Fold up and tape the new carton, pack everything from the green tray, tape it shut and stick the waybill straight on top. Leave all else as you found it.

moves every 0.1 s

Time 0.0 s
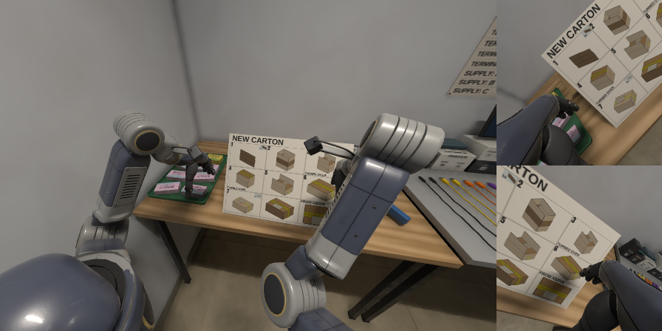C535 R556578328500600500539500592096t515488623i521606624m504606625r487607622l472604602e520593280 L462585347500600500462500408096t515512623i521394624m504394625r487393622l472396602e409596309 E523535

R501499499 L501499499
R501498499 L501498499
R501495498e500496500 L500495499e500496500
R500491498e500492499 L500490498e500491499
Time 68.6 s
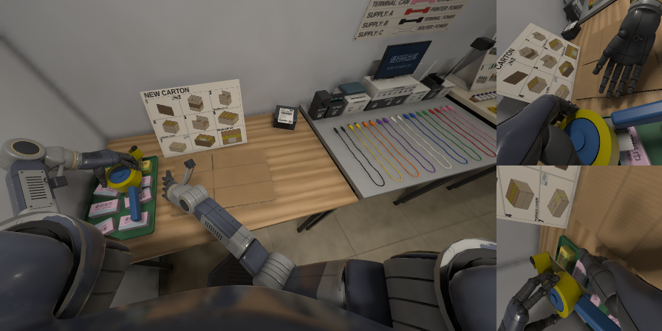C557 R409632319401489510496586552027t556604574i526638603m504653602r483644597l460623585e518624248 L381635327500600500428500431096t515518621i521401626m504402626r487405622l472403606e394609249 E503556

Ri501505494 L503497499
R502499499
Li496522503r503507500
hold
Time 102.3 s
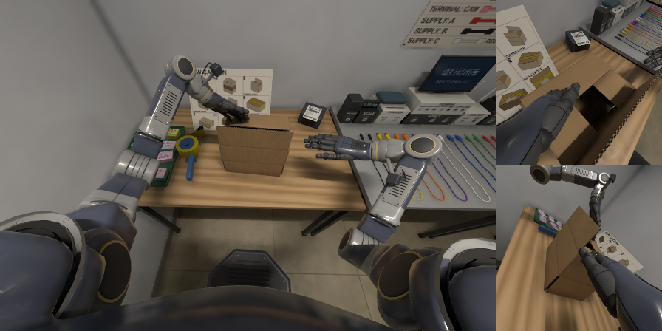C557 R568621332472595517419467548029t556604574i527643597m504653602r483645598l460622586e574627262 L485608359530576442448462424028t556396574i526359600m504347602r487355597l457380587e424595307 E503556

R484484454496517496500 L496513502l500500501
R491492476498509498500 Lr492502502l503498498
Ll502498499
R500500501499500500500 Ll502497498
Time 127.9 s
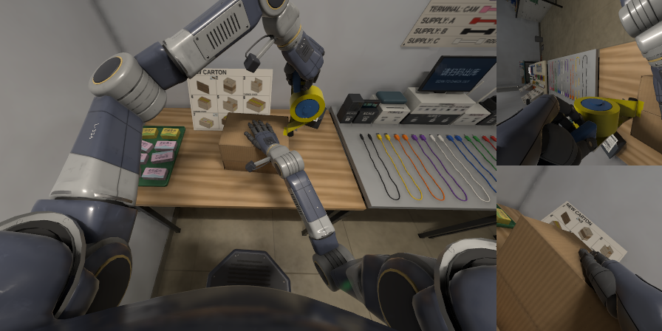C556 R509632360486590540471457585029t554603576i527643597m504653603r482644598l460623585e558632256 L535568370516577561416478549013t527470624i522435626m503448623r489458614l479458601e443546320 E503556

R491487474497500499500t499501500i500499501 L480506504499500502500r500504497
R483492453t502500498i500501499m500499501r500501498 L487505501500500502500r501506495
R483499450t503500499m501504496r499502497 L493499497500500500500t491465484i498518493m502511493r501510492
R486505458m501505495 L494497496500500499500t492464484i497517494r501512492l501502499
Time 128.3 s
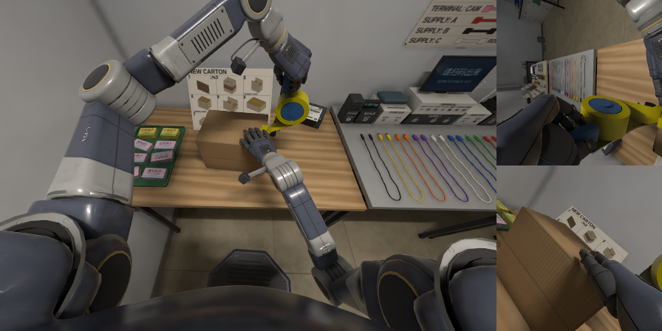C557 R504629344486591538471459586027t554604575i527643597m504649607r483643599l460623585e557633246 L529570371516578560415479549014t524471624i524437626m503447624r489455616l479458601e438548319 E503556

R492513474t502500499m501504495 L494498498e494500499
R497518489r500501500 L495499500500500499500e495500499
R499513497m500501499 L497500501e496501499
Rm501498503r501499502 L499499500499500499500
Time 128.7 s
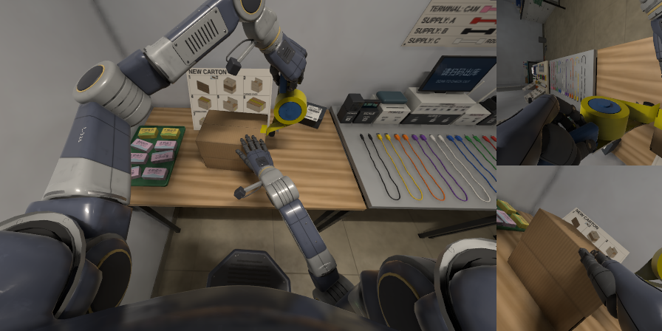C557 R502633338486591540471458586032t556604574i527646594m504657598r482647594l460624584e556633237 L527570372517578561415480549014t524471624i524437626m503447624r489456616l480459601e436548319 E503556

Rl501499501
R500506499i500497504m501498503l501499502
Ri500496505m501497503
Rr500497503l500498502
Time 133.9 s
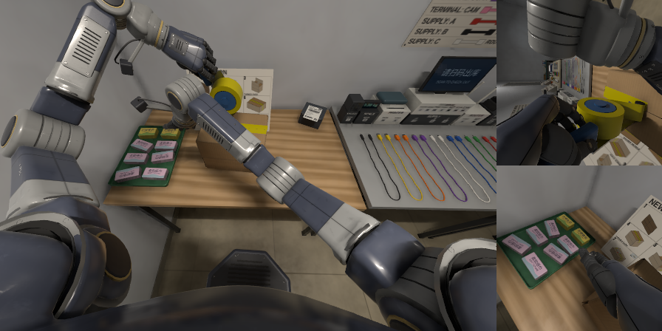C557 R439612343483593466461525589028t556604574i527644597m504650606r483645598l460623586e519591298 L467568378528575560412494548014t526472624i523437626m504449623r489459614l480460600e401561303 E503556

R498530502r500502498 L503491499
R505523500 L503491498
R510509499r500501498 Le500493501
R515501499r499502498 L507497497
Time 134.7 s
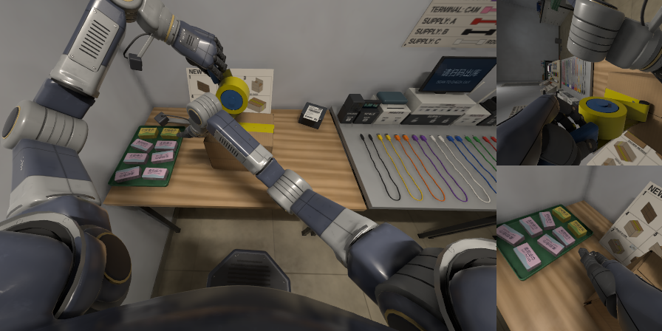C557 R450621343481593468461523589028t556604574i527644597m504650606r482645597l461623586e528602295 L476566377527576560413493548014t526472624i523437626m504448623r489458615l480460600e404558306 E503556

R528499495 L525498494
R526499495l499499501 L524499494e509498507
R524500496l499501499 L522499495e508497505
R520500496 L518498495e507499505
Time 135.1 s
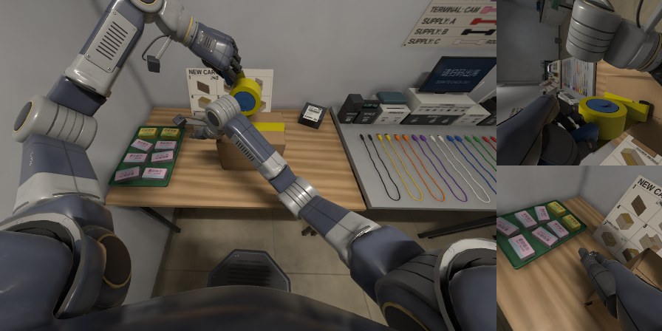C557 R461622342481593468461523589028t556604574i527644597m504650606r482645597l460622585e535608294 L486566376527576560412493548014t526472624i523437626m504448623r489458615l480460600e407558308 E503556

R515500497l500501500 L513498495e506498504
R509500498l500499501 L508498496
R504500498 L503499498
hold
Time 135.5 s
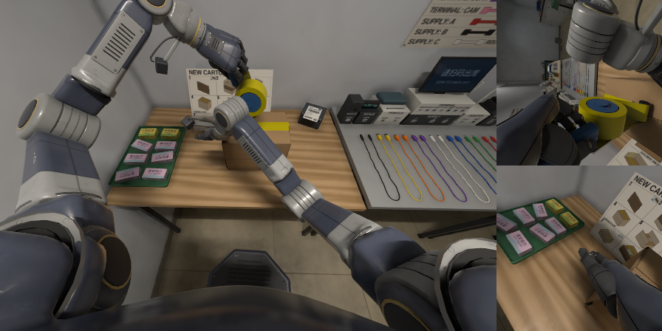C557 R465622341482593468461523589028t556604574i527644597m504650606r482645597l461623585e537610293 L489566375527575560413493548014t526472624i523437626m504448623r489458615l480460600e408557309 E503556

Rl499500501
Rl499499502 L501498498
Rl499500501
Rl499498502
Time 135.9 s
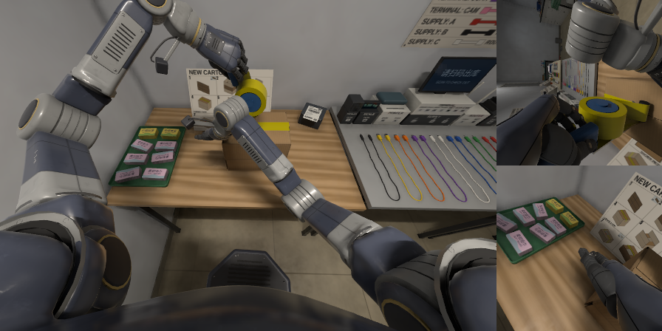C557 R465622341482593468461523589028t556604574i527644597m504650606r482645597l460623586e537610293 L489566375527575560413493548014t526472624i523437626m504448623r489458615l480460600e408558309 E503556

L503498497
R502500499l500497504
Rl499502497 L502498497
hold
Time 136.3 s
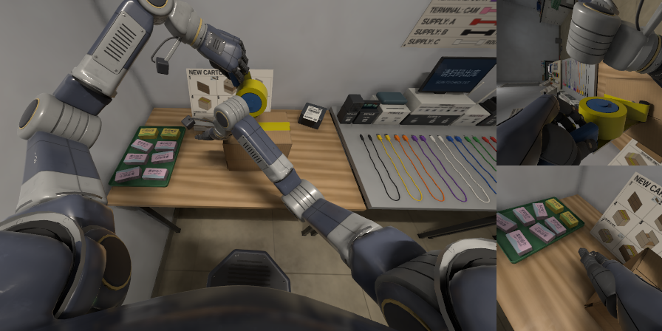C557 R465622341482593468461523589028t556604574i527644597m504650606r482645597l460620589e537610293 L490566375527575560413493548014t526472624i523437626m504448623r489458615l480460600e408558309 E503556

Rl499503495
Rl500501498
R498492497 L504498500500499499500
R495482496 L509498501500497498500
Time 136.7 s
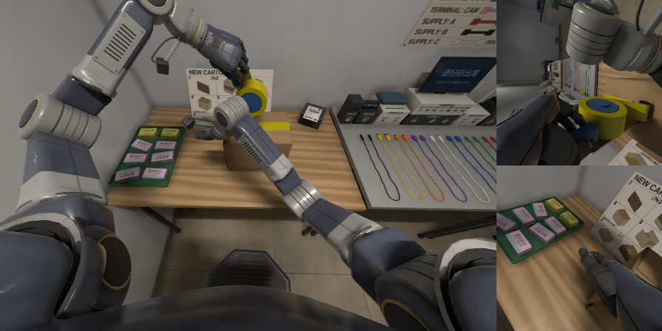C557 R465621341482593468461523589028t556604574i527644597m504650606r482645597l460623585e537609293 L490566375527575560412493547014t526472624i523437626m504448623r489458615l480460600e409558309 E503556

R497471494 L511499502501496498500
R503463491e496485514 L510499502501496498500
R518476489508500500500 L508498501501496498500
R536501487520500499500 L506498499501496498500
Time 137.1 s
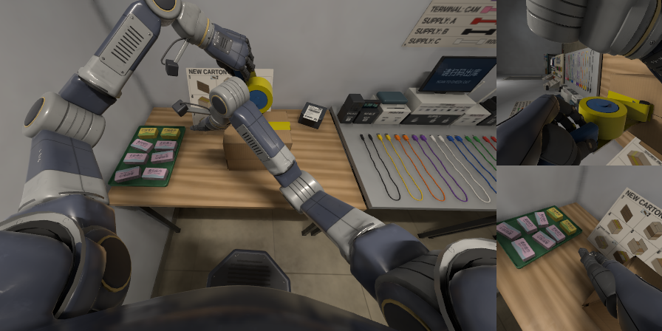C557 R467609338482594473461519590028t556604574i527644597m504650606r482645597l460623585e537606296 L494566377525574562409495542014t526472624i523437626m504448623r489458615l480460600e410557310 E503556

R551518488526500499500 L505498498501496498500
R561524492528499500500 L503498497501496499500
R559525497525499500500 L501498497500497499500
R551525502521500499500 L500498498500499499500
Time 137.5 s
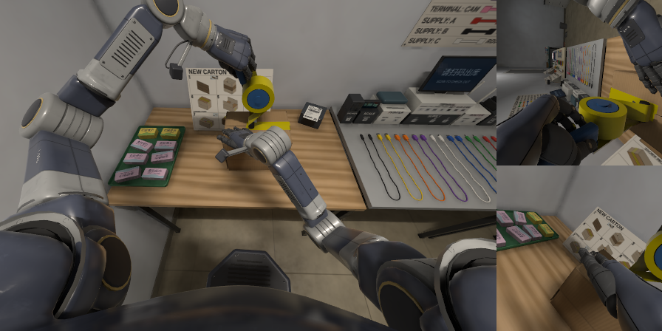C557 R490618337481598511461482590028t556604574i527644597m504650606r482645597l460623585e555626272 L494566377522573564407496537014t526472624i523437626m504448623r489458615l480460600e409558309 E503556

R540527506519500499500 L500499499
R531529508518500499500 L500500499
R522527506513500499500 L500503498
R514523503 L499505498e498502499
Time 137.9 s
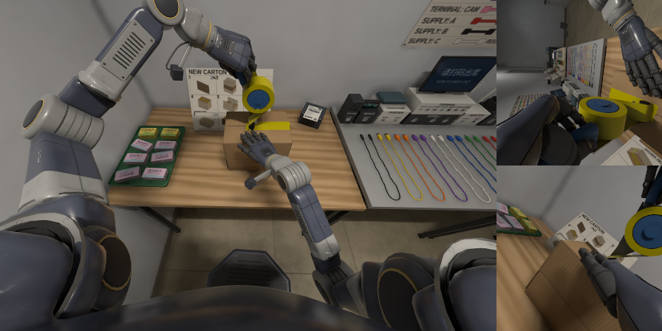C557 R505630342482592535461460583028t556604574i527644597m504650606r482645597l460623585e557633244 L495567377523573564407496537014t526472624i523437626m504448623r489458615l480460600e409559310 E503556

R507516501e497501486 L497506499
R503512500 L494505499
R501510499r501500500 L491505499
Ri500499501m497500500 L488505500
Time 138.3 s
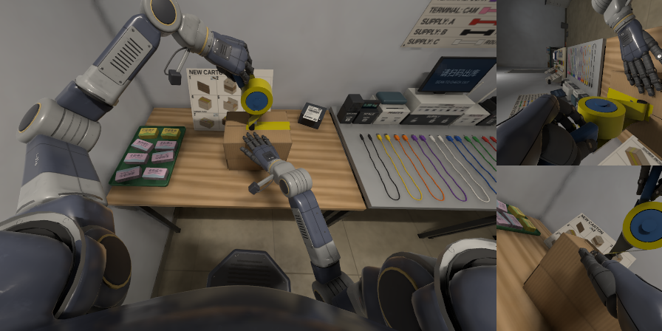C556 R506633343481590539460457581031t556604574i527645595m506655600r482647596l460623584e556633240 L492568377523573565407497537014t526471624i523437626m504448623r489459614l480460600e407560309 E503556

R501507499497501499500m497499501r500499500l500499501 L484504501500500499500
Ri500498502m496498501 L480504500
R501506499i499497504m496498501 L485503499
Ri499496504m496498501r500499500l501499501
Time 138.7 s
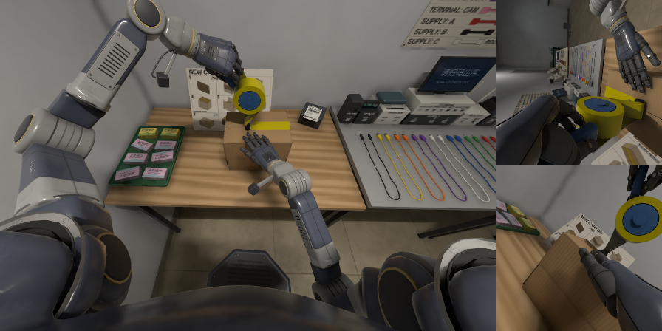C556 R506633343482590540460456581031t556604574i527645594m506655600r482646596l460622585e556633239 L485569377525572565407499537014t526471624i523437626m504449622r489460614l480460600e403563306 E503556

Rm496498501r500498501 L500503500
Ri500496504m496498500r500499500l501500501
Rm495499498r500498500 L500503500
Rm496499498r500499499l500500502 L494503499
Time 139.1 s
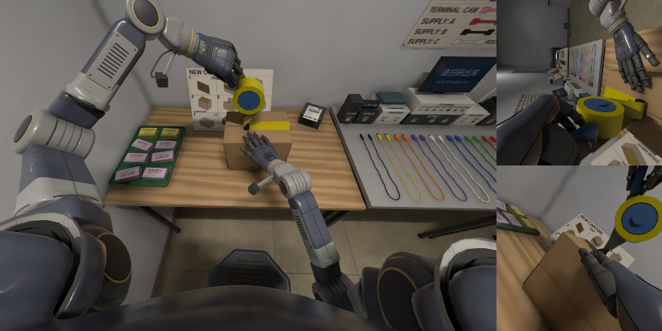C556 R506634343482590540460457581031t556604574i527645595m503655599r482647596l461623585e556633239 L485569377525572565407499537014t526471624i523437626m504449622r489460614l480460600e403563306 E503556

Rm498499498r500500498l500500501 L486503498500499503500
Ri499496505m500499500r500499499l499500500 L477503497500498502500e488501490
Rm500498502r500498502l500499501e501500504 L471504498500499500500e485505487
Rm501498503l499500500 L467506499500500498500e486509487
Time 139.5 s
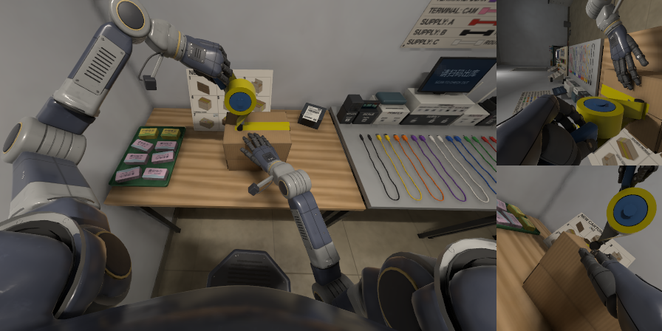C556 R506634343482590539461457581031t556604574i528646594m502655597r482646593l461624585e556633239 L476569376525572565406500535014t526471624i523437626m504449622r489460614l480460600e398565302 E503556

Ri499495506m502498503r500498503l499499501 L466506499500500497500
Ri498495507m502498504r500498503l499500500 L465506499500500497500
Ri498494507m502498504r500497504 L464507500499500496500
Ri498493508m502498505 L460509499499500493500e489517482
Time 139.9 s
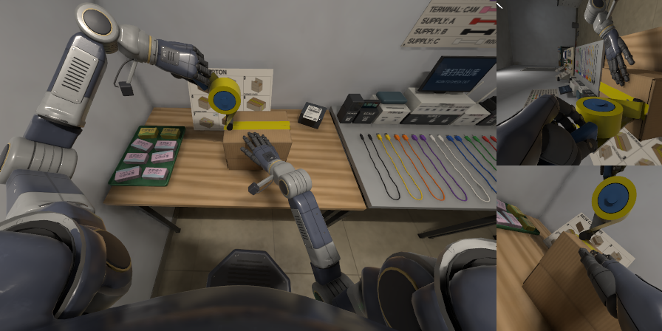C556 R506633343482590539461457581031t556604574i527646594m502655598r482646594l460624584e556633239 L461570376531569565407508535014t527471624i523437626m504449622r490460614l480460600e393572295 E503556

Ri498494506m503497504r500497504l500499501 L455512498500500489500e490522480
Ri498493508m503497504l500500499 L456515499500500486500e495528481
Ri498493508m503497504r500497504l500500499 L462516500501500483500i498516494e500530485
Rm503495507l500499500 L468517499501500481500i498515495m501511493r502510493e504530487
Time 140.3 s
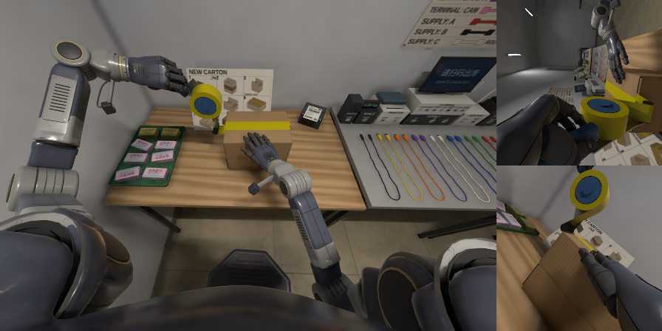C556 R507633343482590540461456581031t556604574i527645595m504655600r482645596l460623584e556633239 L443577375545560566411528536014t526471624i524437626m504448623r489457616l480460600e391584286 E503556

Ri498493508m503497505r499499502 L470519499500500481500t491464484i499514495e507527490
Rm502496505r499498503 L473520499500500481500r502510492e508523493
Ri497493507m502498503r500497504l500500501 L477521498500500482500i499513495
Ri497492508m502497504 L481522499500500483500m503510493r502511492l501502498
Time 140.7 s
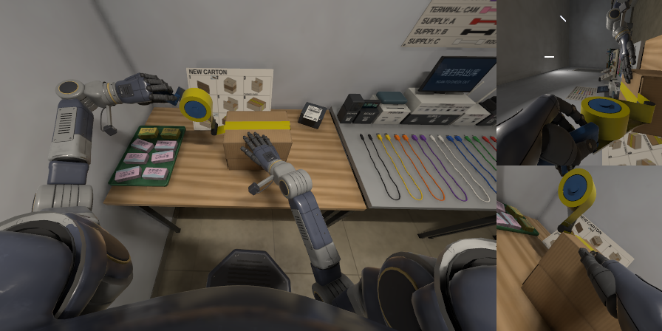C556 R507633343482590540461456581030t556604574i527644596m504655601r482645597l460623585e556633239 L431585375560545566422552536013t526472624i525437626m502449622r489457615l480460600e394594282 E503556

Rm502498503 L485523499500500483500
Rm502496504 L491516499500500488500
L497506499500500495500
hold
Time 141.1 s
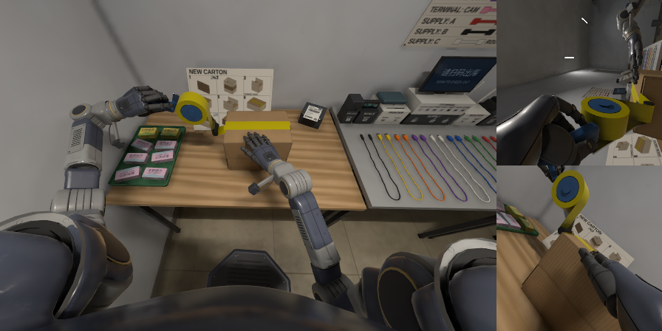C557 R507633343482590540461456581030t556604574i527644596m505654601r482645597l460623585e556633238 L427592375567534566432564536013t526472624i525437626m502449622r489457615l480461599e398599283 E503556

Rm502496504 L502498499
hold
Rm502495505r500497504
hold
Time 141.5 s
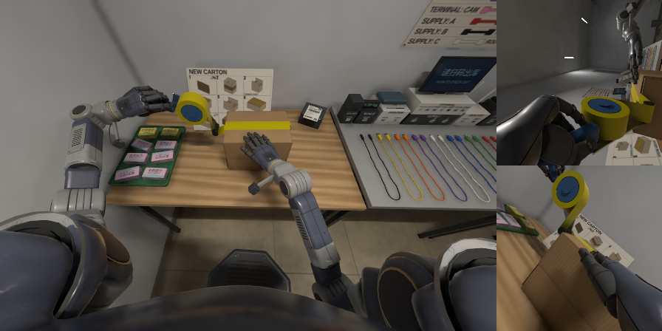C556 R507633343482590540461456581030t556604574i527644596m505654601r482645597l460623586e556633239 L427592375567534566432564536013t526472624i525437626m502449622r489457615l480461599e397599283 E503556

Rm501495505r500497503 L501498500
Rr500495505
Rm501495505r500495504
Rm501495506r500497503
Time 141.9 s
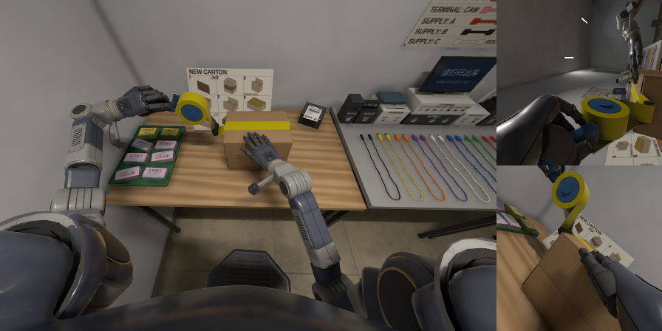C556 R507633343482590540461456581029t556604574i527643597m505653602r482644598l460623586e556633239 L427592375567534566432563536013t526472624i525437626m502449622r489457615l480461599e398599283 E503556

Rm501494506
Ri497493507m501495506r500497503 L501499499500500498500
Rm501495505r500497503 L502501501499500496500
L504502502498499496500
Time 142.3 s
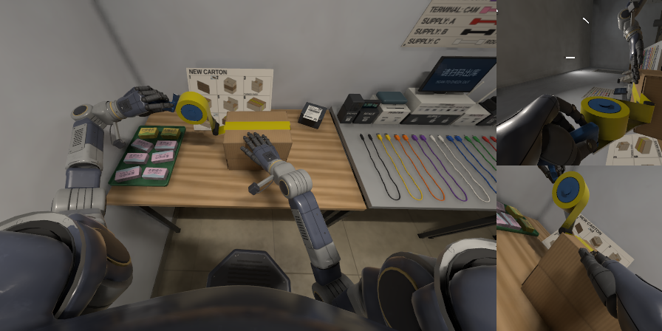C556 R506633343482590540461456581029t556604574i527643597m505653602r482644598l460623586e556633239 L427593376567533566433565536013t526472624i525437626m502449622r489457615l480461599e398599284 E503556

L507502501498499496500
Rm501495506r500497504 L511500500
L517496500
Rr500497503 L520494499e502504498
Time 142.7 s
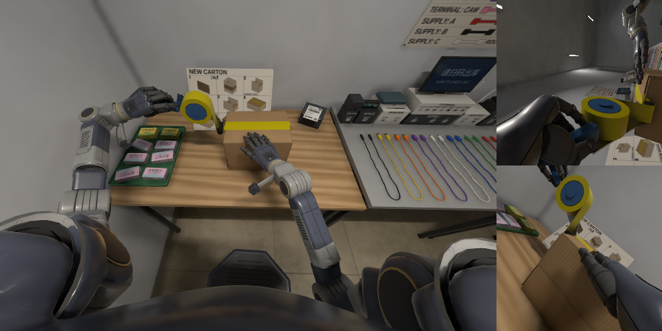C556 R507633343482590540461456581029t556604574i527643597m504653602r482644598l460623586e556633239 L431593377568533566435568534013t526472624i525437626m502449622r489457615l480461599e400602283 E503556

Rr500498503 L520493499
Rm501495505 L516494499
Ri497494507 L511497499i499510496m503510493l503502498
Rr501498502 L506498499l504503497
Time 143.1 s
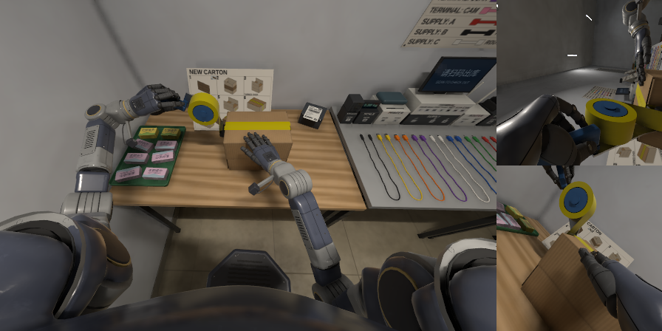C556 R507633343482590540461456581029t556604574i526643597m504653602r482645598l460623586e556633238 L437592377567534566434567534014t525474624i525440625m503450622r489456616l478459601e400603282 E503556

hold
Ri498494506 Lt493460483
R501508498495500499500r501499501 L503500499m500511492
L504505499
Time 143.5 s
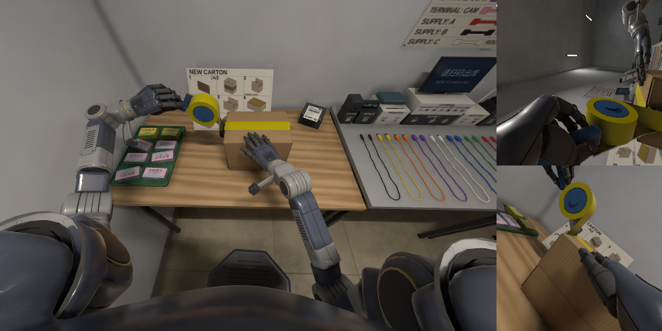C556 R507633343482589541461455581029t556604574i526643598m504653602r482644599l460623586e556633238 L437592377567534566433567534015t525475624i526441624m505450621r489456616l479459601e400603282 E503556

Rr501499500 L505510498
Rm501496505r501499500 L506513497
Rr501499499 L506514497
Rr501500499 L506514497
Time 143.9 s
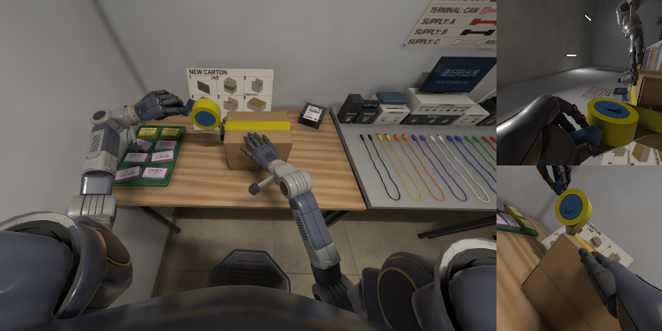C556 R507633343482590541461455581029t556604574i526643598m504653603r482644599l460623586e556633238 L438597376567534566433566534015t524476624i526441624m503450621r489456616l478459601e402605281 E503556

Ri498495505m502497504r501500497 L505509498500501499500
Rm502497503r500501496 L502496500500501508500e491490502
Rr500501496 L502484501500500518500
Rm501495505r500500497 L504472499500500525500
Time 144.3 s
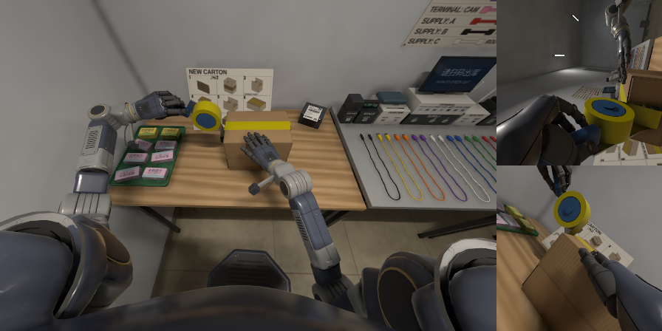C557 R507633343481590540461456581030t556604574i526644597m505654602r483645595l460623585e556633238 L439597376561544565424555534014t525475624i526441624m503451620r489457616l480461600e398601281 E503556

Ri498494506m501496504r500499502 L505465498500500527500i498509496l503502497
Rm501495505r500498504 L498462498500500523500i498510496m503510493l503503497
Rm501496504r500499503 L490463499500500518500l503503496e484457509
Ri499495506m501497503r500498503 L485466500500500512500i498511496
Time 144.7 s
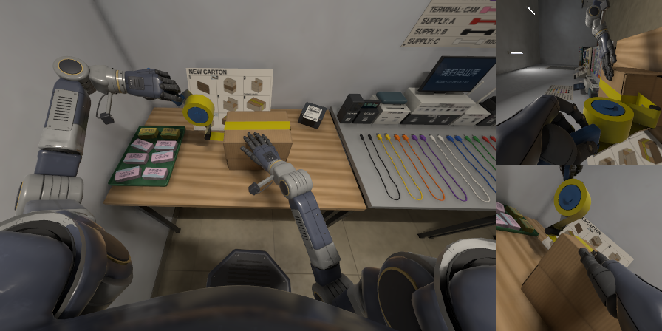C556 R506633343481590540461456581029t556604574i526643597m505653603r483644597l460623586e556633238 L437583376542564565409524534014t525475624i526441624m502451620r489458615l480461599e390584285 E503556

Rm501497502r500500501 L485469500500500509500m503510492
Rm501497502 L490471500500500507500i498511495
Ri499495505m501497501r500499502 L496476499501500505500
Ri499496504m501498500r500500501 L499486499
